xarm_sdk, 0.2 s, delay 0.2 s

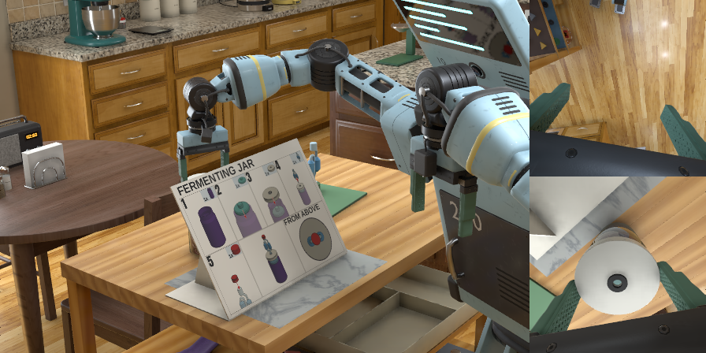R 403 -640 187, 0 0 -100, 100 -4 0, 91. L 329 161 354, 0 0 -100, 0 100 0, 110. Base. Camera 1149 1202 886, -42 -85 -33, -89 45 -3
right.set_servo_cartesian([403.1, -639.6, 186.5, 179.9, 0.2, 87.6])
right.set_gripper_position(706)
left.set_servo_cartesian([328.5, 160.8, 353.9, -179.8, 0.1, -180.0])
left.set_gripper_position(850)
base.move(0.0, 0.0, 0.0)

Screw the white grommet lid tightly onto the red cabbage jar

right.set_servo_cartesian([402.6, -642.2, 184.4, 179.8, 0.2, 87.7])
right.set_gripper_position(629)
left.set_servo_cartesian([328.4, 161.0, 354.0, -179.8, 0.1, -180.0])
base.move(0.0, -0.1, 0.0)
